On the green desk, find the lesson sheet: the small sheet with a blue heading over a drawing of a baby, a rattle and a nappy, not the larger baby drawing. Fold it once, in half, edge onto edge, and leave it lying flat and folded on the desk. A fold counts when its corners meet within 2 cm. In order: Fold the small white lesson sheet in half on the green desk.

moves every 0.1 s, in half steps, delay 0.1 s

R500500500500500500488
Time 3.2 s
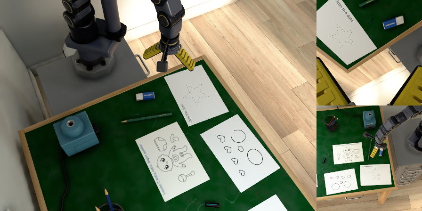C560 R505658372499600500405499531088e473587401

R501502482500508500500
R503506455500520500478
R504518425500534500500
R504530400500548500486
R504542388499558499500
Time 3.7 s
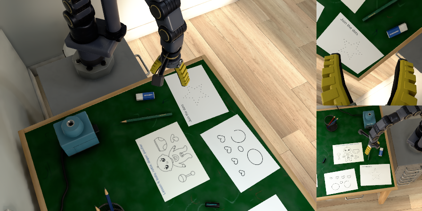C560 R506660360499600500413499549061e475590394

R504550394499560499485
R504562402500552500500
R503570409499540499492
R501580419499532499500
R503586432499526499500
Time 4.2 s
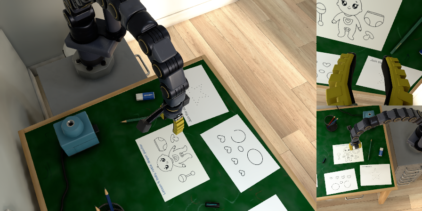C560 R507676333499600501444499583036e480607371

R501578448499520499500
R501560465499514499500
R501536482499508499500
R500516494500504500500
hold
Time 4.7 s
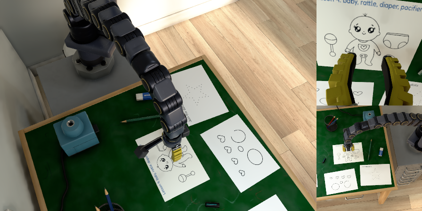C560 R508692323501600500456500590036e482623360

hold
R500504500
R500518497
R500534494
R499540493500498500500
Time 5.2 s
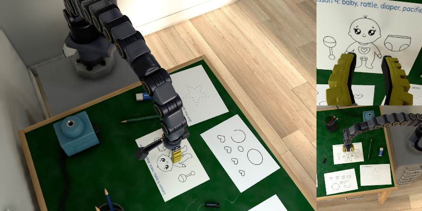C560 R508695322500600500457500590036e483625359

R500540492
R500532494
R500526497
R500520500
R499516501
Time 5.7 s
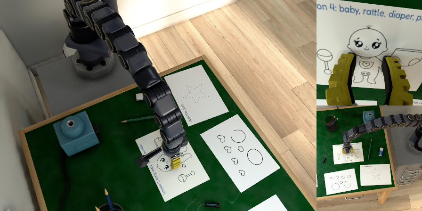C560 R507704321500600500456500590036e483631357

R500508500
R500506500
hold
hold
R499508501499500501493
R499508501499500501490
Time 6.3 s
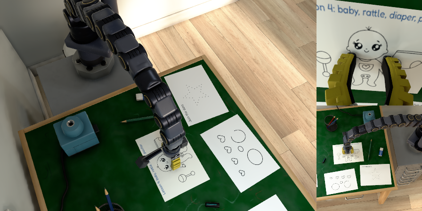C560 R507705321500600500456500590037e484632356

R500506500500500500500
R500504500
hold
R500502500
hold
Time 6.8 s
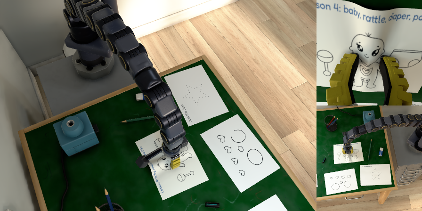C560 R507704321500600500456500590030e484632356

hold
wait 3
R499500501500500500503
R499494501
R500486500500500500521
R501484499
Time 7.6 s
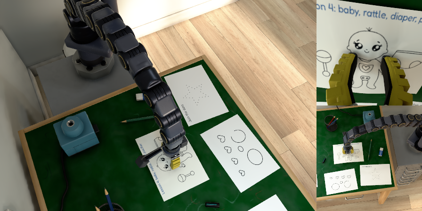C560 R507704321500600500456500590034e484632357

R500488500500500500518
R500500500
R500510500500500500504
R500516500
R500518500
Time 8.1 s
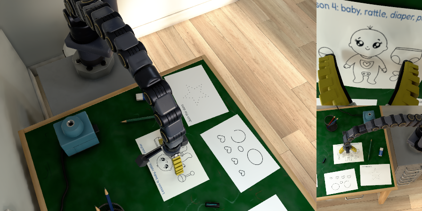C560 R507703321500600500456500590073e483631357

R500518500
R500514500500500500492
R500506500
R500500500500500500486
hold
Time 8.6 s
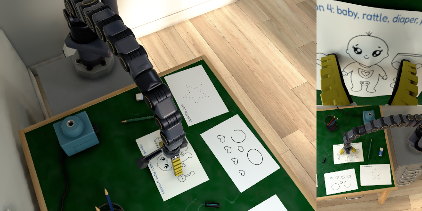C560 R507706321500600500456500590069e484633356

R500502500500500500490
R500500500499500499490
R499502501499500499490
R499500501500500500490
R500500500500500500490
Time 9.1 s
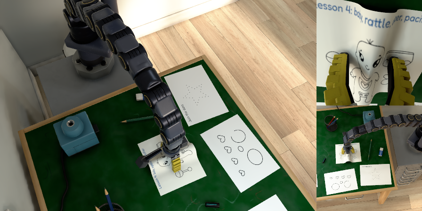C560 R507705321500600500456500590048e484632356

R500496500500500500490
R500492500500500500490
R500488500500500500490
R500484500500500500490
R500480500500500500490
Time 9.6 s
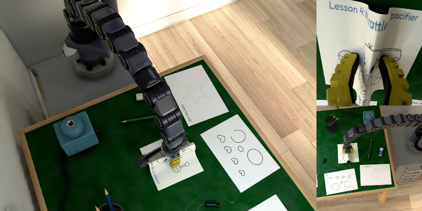C560 R507703321500600500456500590029e483631357

R500474500497500500490
R500466500490500496500
R501460499483500492500
R503456497476500487500
R503460497472500486500
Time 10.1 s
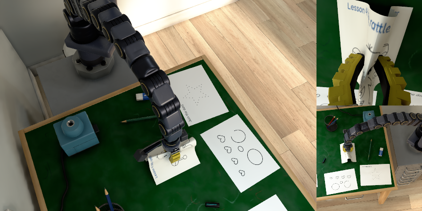C560 R507695321503600493456507590015e482623360

R501472496482500490500
R501490499493500496500
R500500500
hold
R500500500
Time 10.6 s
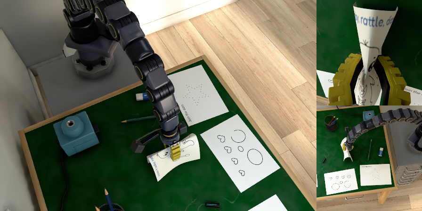C560 R508689320510597480457523587015e479616366

hold
hold
R504490490483500492500
R510482479466500483500
R514486472460500480500
R514496472460500480500
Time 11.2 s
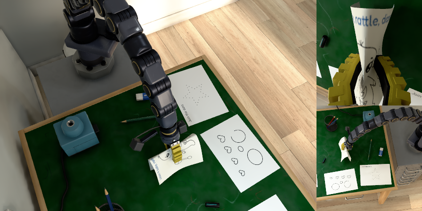C560 R509687317518592464460540582015e478614368

R513506476463500483500
R508512483469500486500
R500518500483500492500
R494520511
R490526521499500499500
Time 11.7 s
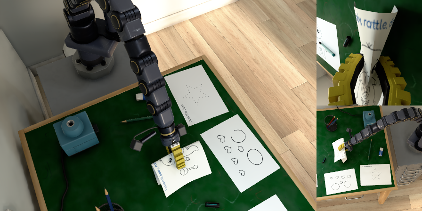C560 R511690314528577442466564569015e480618373

R489530525
R487532527
R489530525501500501519
R493518516
R499500501504500501530
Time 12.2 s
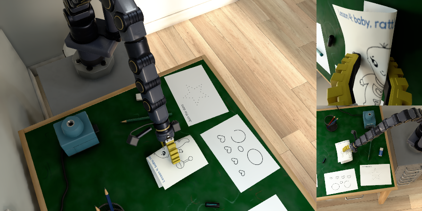C560 R508698320528577443466564569034e481621376

R503488494506500503500
R506486492507500504521
R504490490508500503500
R501496493508500503514
R500502497508500506500
